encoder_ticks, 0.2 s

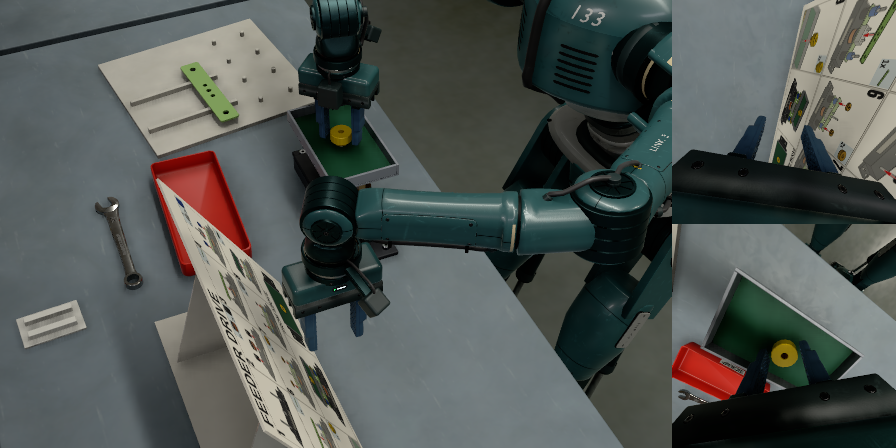R joints 97 41 -94 115 -84 89 -148, 397 -134 146, -1 0 -100, -67 75 1, 42. L joints 97 31 -97 65 -83 89 -61, 584 222 151, 0 -1 -100, 100 -8 0, 50. Torso joints 406. Base. Camera 933 973 1128, -31 -65 -69, -90 44 -2
3151,2514,982,3354,1091,3057,362,42,3148,2404,944,2789,1107,3062,1349,50,406,0,0,2048

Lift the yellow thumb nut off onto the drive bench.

3151,2514,982,3353,1092,3056,374,47,3148,2404,944,2788,1107,3062,1349,50,406,0,0,2048
